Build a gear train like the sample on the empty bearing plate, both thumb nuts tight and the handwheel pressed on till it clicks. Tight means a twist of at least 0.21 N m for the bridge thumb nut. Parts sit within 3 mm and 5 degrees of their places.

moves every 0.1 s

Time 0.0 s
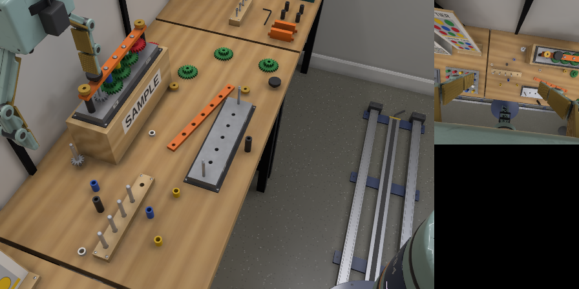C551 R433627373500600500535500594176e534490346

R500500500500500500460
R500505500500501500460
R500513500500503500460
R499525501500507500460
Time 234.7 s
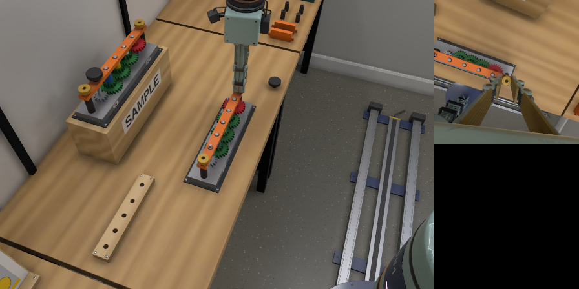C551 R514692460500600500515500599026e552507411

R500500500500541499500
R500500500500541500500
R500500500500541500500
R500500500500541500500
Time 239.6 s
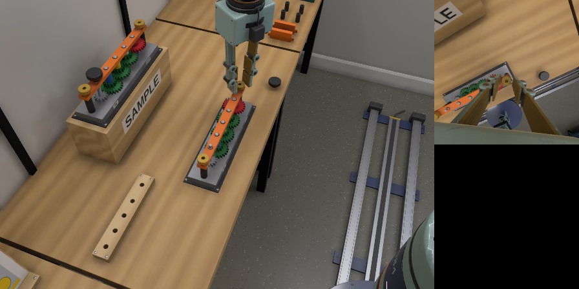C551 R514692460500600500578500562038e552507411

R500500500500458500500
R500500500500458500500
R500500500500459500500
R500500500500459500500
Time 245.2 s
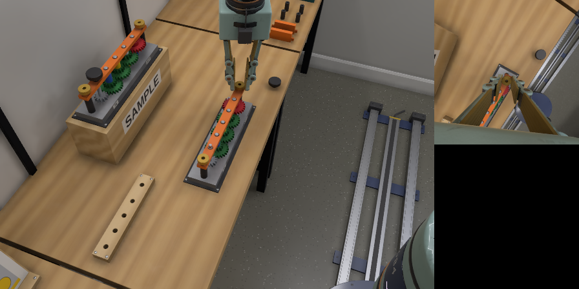C551 R514692460500600500600500494027e552507411

R500500500500541500500
R500500500500542500500
R500500500500541500500
R500500500500541500500
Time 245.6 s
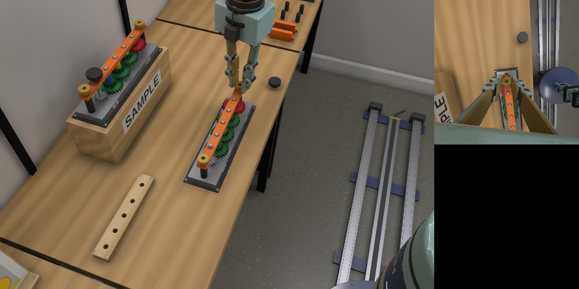C551 R514692460500600500582500443027e552507411

R500500500500541500500
R500500500500542500500
R500500500500541500500
R500500500500541500500
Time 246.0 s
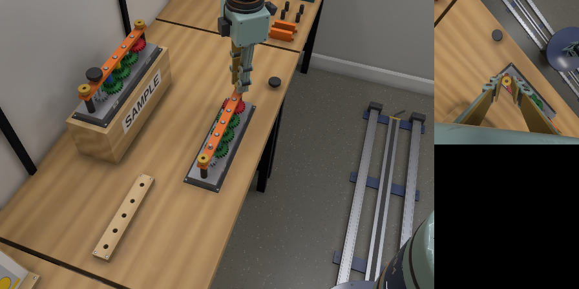C551 R514692460500600500526500403027e552507411

R500500500500541500500
R500500500500542500500
R500500500500542501500
R500500500500541501500
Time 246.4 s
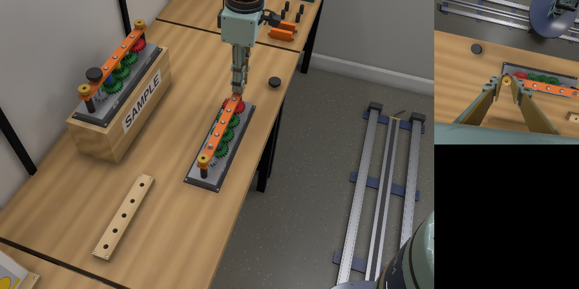C551 R514692460500600500464500407027e552507411

R500500500500538500514
R500500500499524499510
hold
hold
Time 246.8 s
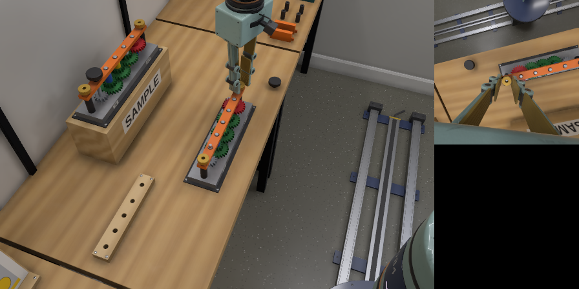C551 R514692460500600500433500426036e552507411

hold
hold
hold
hold
R500500500500483500500
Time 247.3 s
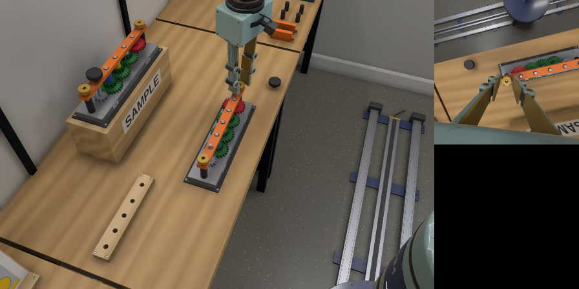C551 R514692460500600500433500426037e552507411

R500500500500466500500
R500500500500459500500
R500500500500459500500
R500500500500459500500
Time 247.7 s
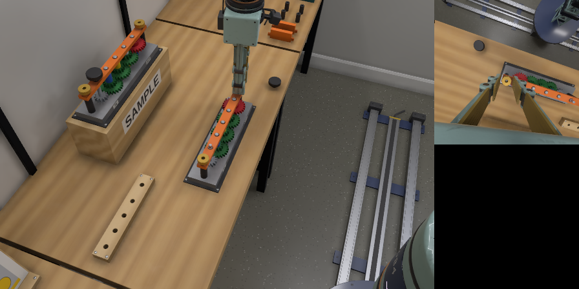C551 R514692460500600500490500400037e552507411

R500500500500459500500
R500500500500459500500
R500500500500459500500
R500500500500459500500
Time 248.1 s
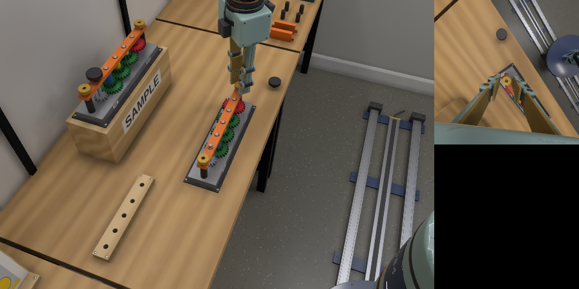C551 R514692460500600500550500414037e552507411

R500500500500459500500
R500500500500459500500
R500500500500459500500
R500500500500460500500
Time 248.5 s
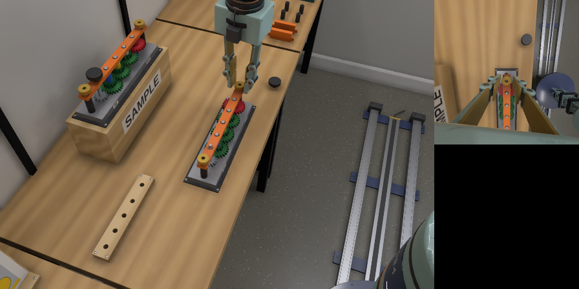C551 R514692460500600500591500459037e552507411

R500500500500460500500
R500500500500459500500
R500500500500459500500
R500500500500459500500
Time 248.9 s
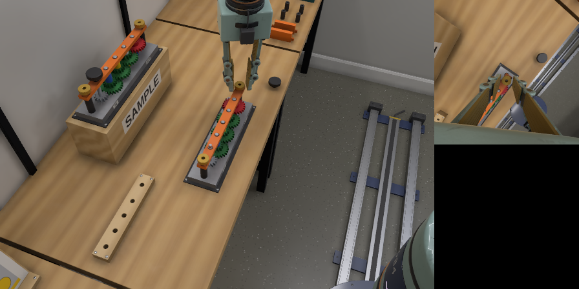C551 R514692460500600500598500519037e552507411

R500500500500459500500
R500500500500459500500
R500500500500459500500
R500500500500459500500
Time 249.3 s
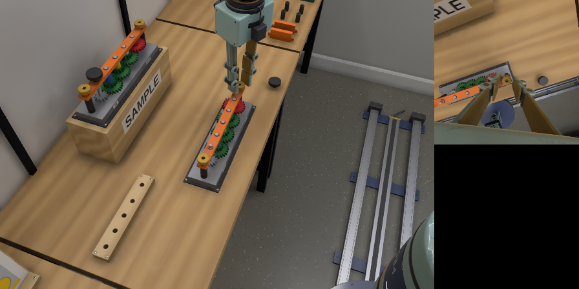C551 R514692460500600500569500573037e552507411

R500500500500462500500
R500500500500477500500
R500500500500492500500
hold
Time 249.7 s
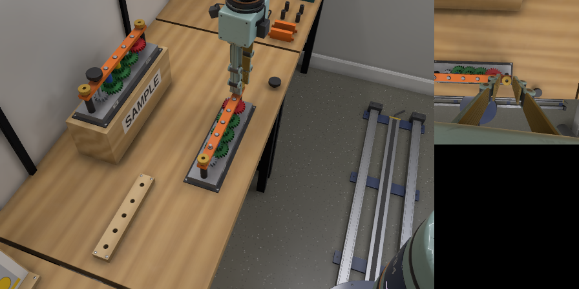C551 R514692460500600500545500589037e552507411

R500500500500501500463
hold
hold
hold
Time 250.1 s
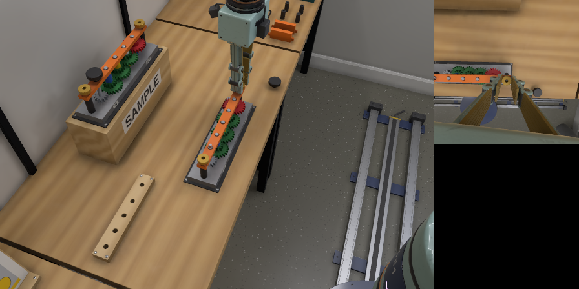C551 R514692460500600500546500589027e552507411

hold
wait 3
R500500500500515500500
R500500500500530500500
R500500500500535500500
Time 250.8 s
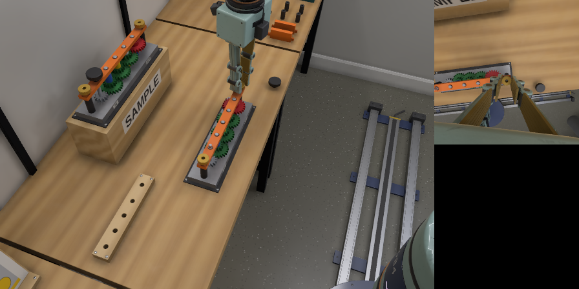C551 R514692460500600500564500577027e552507411

R500499500500535500500
R500499500500536500500
R500499500500536500500
R500499500500536500500
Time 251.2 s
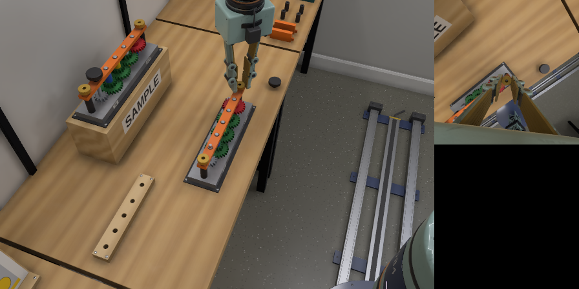C551 R514692460500600500594500533027e552507411

R500498500500535500500
R500498500500535500500
R500498500500536500500
R500498500500536500500
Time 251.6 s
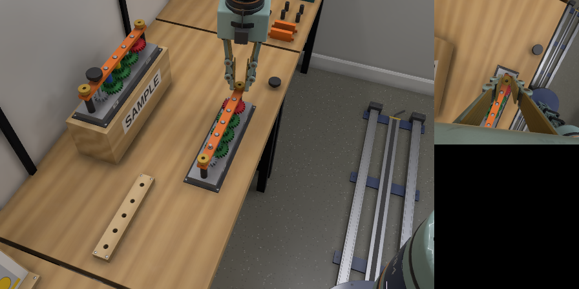C551 R514692460500600500598500480027e552507411

R500497500500536500500
R500497500500537500500
R500497500500538500500
R500497500500538500500
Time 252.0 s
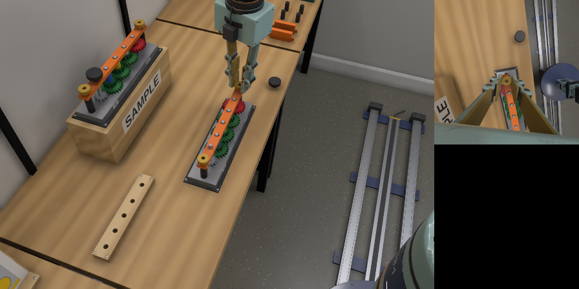C551 R514692460500600500573500431027e552507411

R500497500500539500500
R500498500500539501500
R500499500500539501500
R500499500500539500500
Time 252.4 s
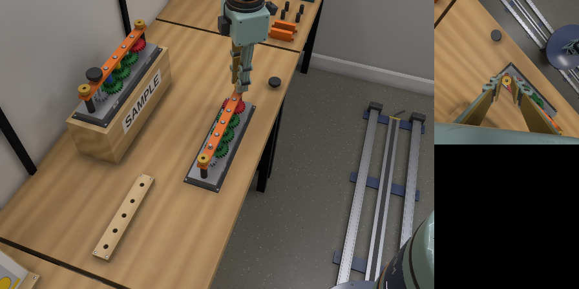C551 R514692460499600500524500403027e552507411

R500499500500539500500
R500500500500539500500
R501500500500539500500
R500500500500539500500
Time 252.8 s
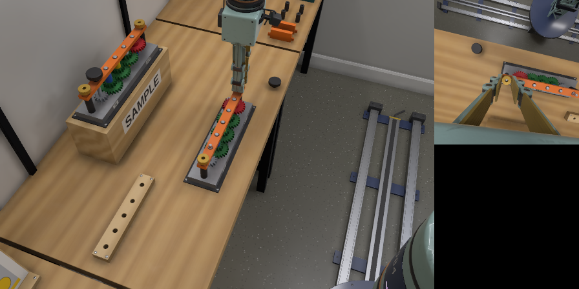C551 R514692460500600500473500404027e552506411

R500500500500536500500
R500500500500523500500
hold
hold
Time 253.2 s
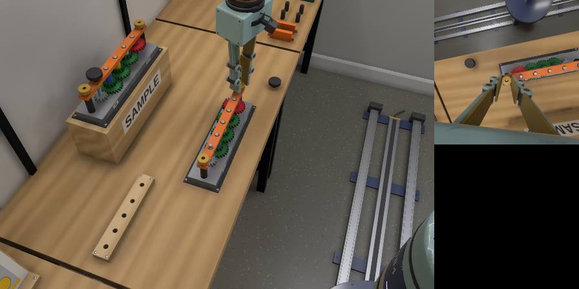C551 R514692460500600500436500423027e552507411

hold
R500500500500500500515
R500500500500500500513
hold
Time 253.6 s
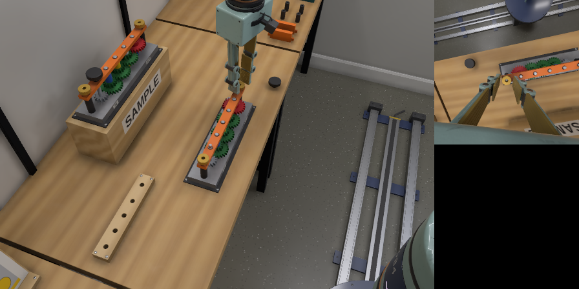C551 R514692460500600500436500424040e552507411

hold
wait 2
R500500500500500500460
hold
hold
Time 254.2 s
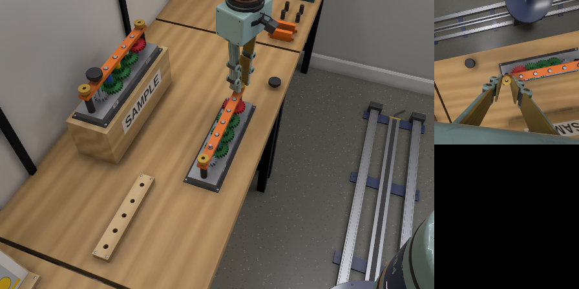C551 R514692460500600500436500423027e552507411

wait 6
R500500500500500500515
hold
hold
hold
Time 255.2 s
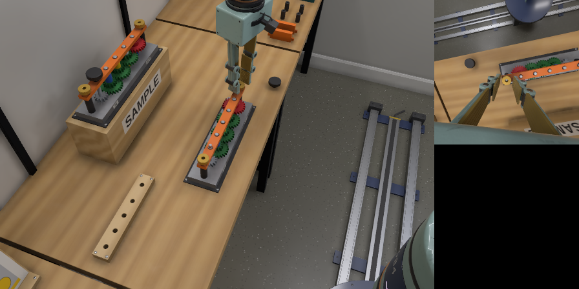C551 R514692460500600500436500423041e552507411

hold
hold
hold
R500500500500492500500
R500500500500478500500
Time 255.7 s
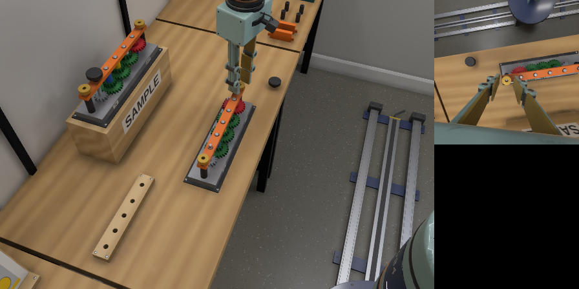C551 R514692460500600500443500418042e552507411

R500500500500468500500
R500500500500465500500
R500500500500465500500
R500500500500465500500
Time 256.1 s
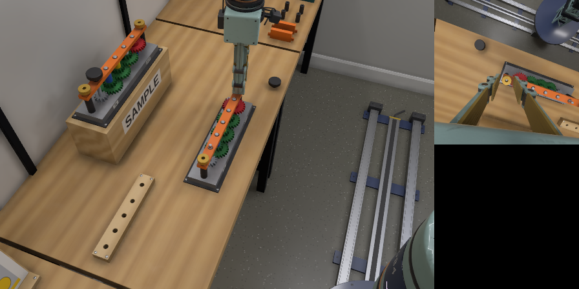C551 R514692460500600500491500400042e552507411

R500500500500464500500
R500500500500465500500
R500500500500473500500
R500500500500487500500
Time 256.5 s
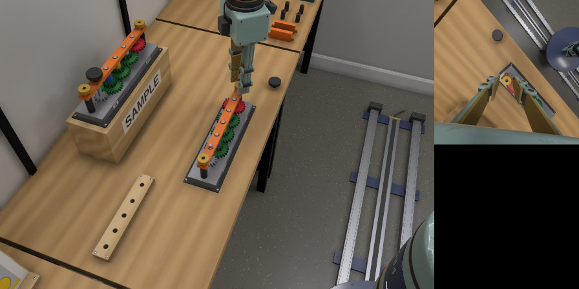C551 R514692460500600500536500407042e552507411

hold
hold
hold
hold
R500500500500500500460
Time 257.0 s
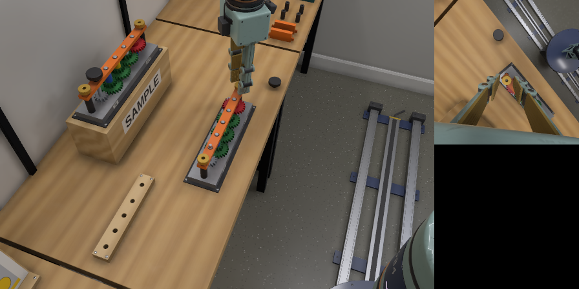C551 R514692460500600500536500407042e552507411

R500500500500500500460
R500500500500500500460
hold
hold
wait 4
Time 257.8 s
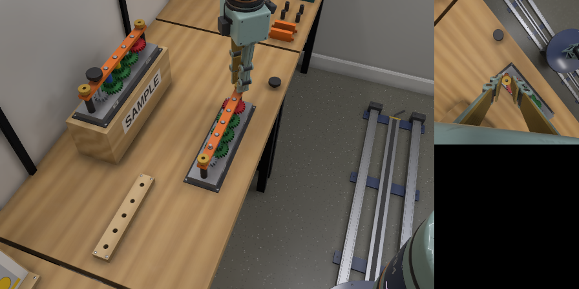C551 R514692460500600500536500407027e552507411

R500500500500504500500
R500500500500510500500
R500500500500514500500
R500500500500516500500
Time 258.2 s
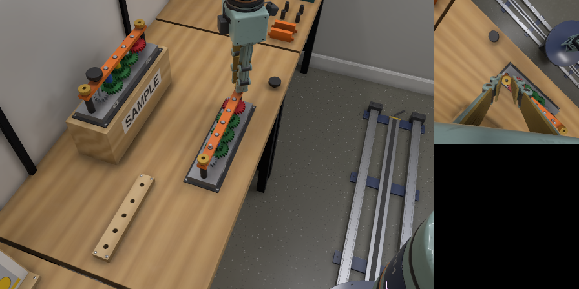C551 R514692460500600500522500402027e552507411

R500500500500498500500
hold
R500500500500495500500
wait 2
R500500500500500500515
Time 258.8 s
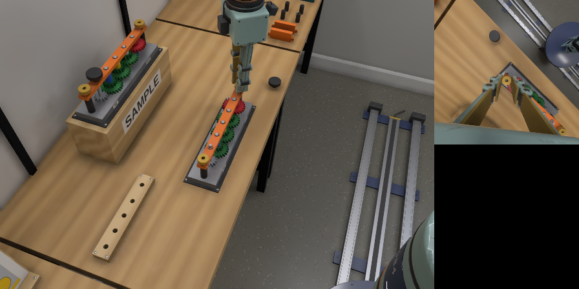C551 R514692460500600500527500404026e552507411

hold
hold
hold
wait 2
R500500500500499500500
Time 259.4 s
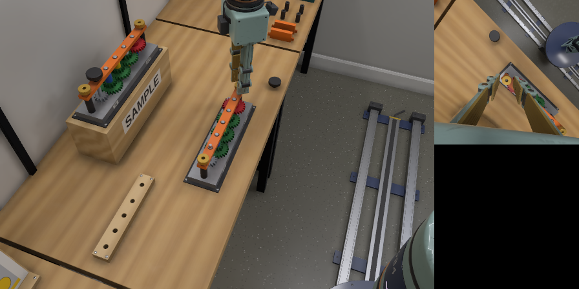C551 R514692460500600500527500404042e552507411

R500500500500498500500
hold
hold
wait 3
R500500500500500500460
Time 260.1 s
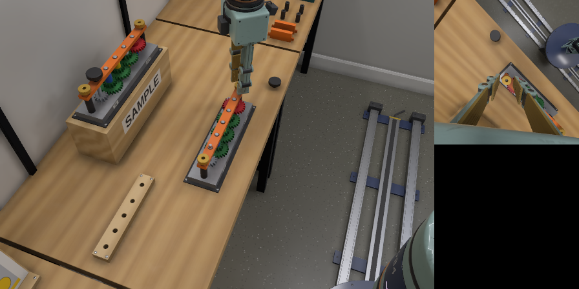C551 R514692460500600500528500404042e552507411

R500500500500500500460
R500500500500500500460
hold
hold
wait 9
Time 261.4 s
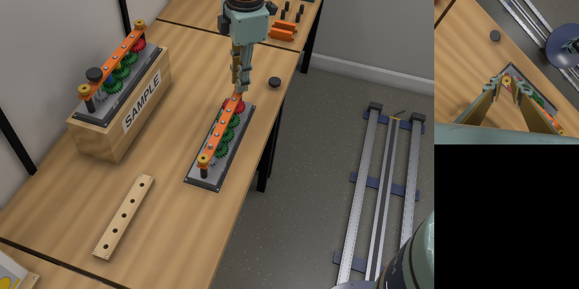C551 R514692460500600500528500404026e552507411

R500500500500502500500
R500500500500506500500
R500500500500510500500
R500500500500499500500
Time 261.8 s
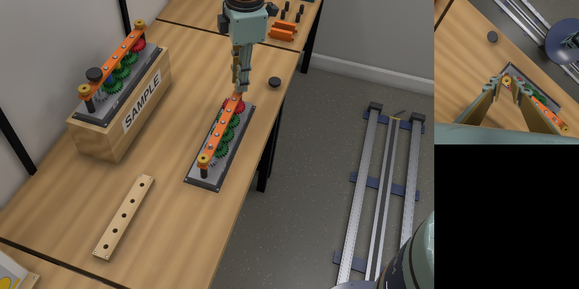C551 R514692460500600500521500402027e552507411

hold
hold
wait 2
R500500500500500500515
hold
